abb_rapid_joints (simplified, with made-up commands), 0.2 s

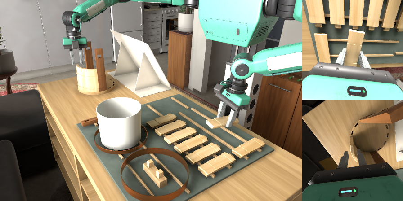R joints 95 56 -113 74 -83 72 128, 667 -493 155, 3 0 -100, -93 38 -3, 28. L joints 81 61 -106 120 -107 64 -133, 476 263 82, 7 -12 -99, -27 -96 10, 41. Torso joints 773. Base. Camera 1166 651 541, -59 -67 -45, -75 66 0
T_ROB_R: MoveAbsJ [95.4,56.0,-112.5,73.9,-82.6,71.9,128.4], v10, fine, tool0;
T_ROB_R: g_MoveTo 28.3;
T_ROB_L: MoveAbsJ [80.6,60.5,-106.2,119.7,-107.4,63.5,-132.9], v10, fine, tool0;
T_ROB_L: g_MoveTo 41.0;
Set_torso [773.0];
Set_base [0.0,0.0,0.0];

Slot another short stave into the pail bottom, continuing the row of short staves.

T_ROB_R: MoveAbsJ [97.6,55.1,-110.7,74.6,-80.7,76.1,122.2], v300, fine, tool0;
T_ROB_L: MoveAbsJ [80.4,59.3,-105.0,121.8,-108.9,58.9,-134.9], v300, fine, tool0;
T_ROB_L: g_MoveTo 31.0;
Set_base [0.0,-0.1,0.0];
